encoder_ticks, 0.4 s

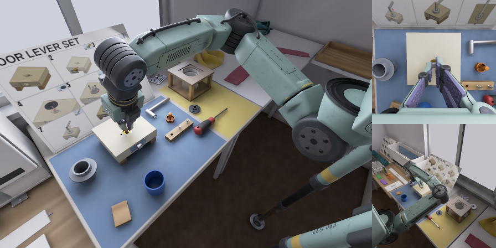R joints 18 107 -81 109 88 -94 -88, 664 285 108, 35 -1 -94, -1 -100 1, 7. Torso joints 567. Base. Camera 302 421 504, 44 -50 -75, -72 -69 4
2250,3260,1121,3289,3051,977,1047,7,567,0,0,2048

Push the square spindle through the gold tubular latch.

2251,3253,1101,3299,3038,994,1055,0,567,0,0,2048
